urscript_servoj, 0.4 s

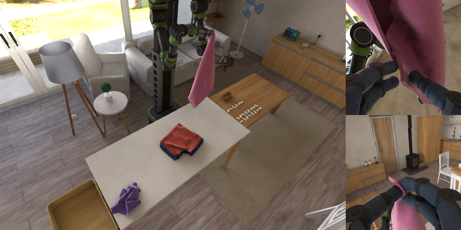R joints 21 43 118 113 -104 78, 553 -151 1621, 56 81 -14, 82 -57 0, 0, tips 0 -9 145, 12 6 146, -12 5 146. L joints -5 17 88 116 -59 162, 567 -41 1378, -27 -94 20, 84 -12 53, 13, tips 0 16 145, 12 -16 147, -12 -12 147. Torso joints 841. Base. Camera 1316 -1103 2140, -49 45 -75, 62 78 5
servoj([0.3588, 0.7527, 2.0678, 1.9753, -1.8109, 1.3637]) # right
rq_move(255) # right
set_thumb([0.000, -0.009, 0.145]) # right
set_index([0.012, 0.006, 0.146]) # right
set_middle([-0.012, 0.005, 0.146]) # right
servoj([-0.0856, 0.2991, 1.5412, 2.0254, -1.0278, 2.8248]) # left
rq_move(229) # left
set_thumb([0.000, 0.016, 0.145]) # left
set_index([0.012, -0.016, 0.147]) # left
set_middle([-0.012, -0.012, 0.147]) # left
set_torso([0.841])
set_base([0.000, 0.000, 0.0000])

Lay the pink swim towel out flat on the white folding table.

set_thumb([0.000, 0.006, 0.138]) # right
set_index([0.012, -0.006, 0.141]) # right
set_middle([-0.012, -0.005, 0.141]) # right
rq_move(255) # left
set_thumb([0.000, 0.008, 0.146]) # left
set_index([0.012, -0.008, 0.147]) # left
set_middle([-0.012, -0.003, 0.146]) # left
set_base([0.000, 0.000, 0.0002])
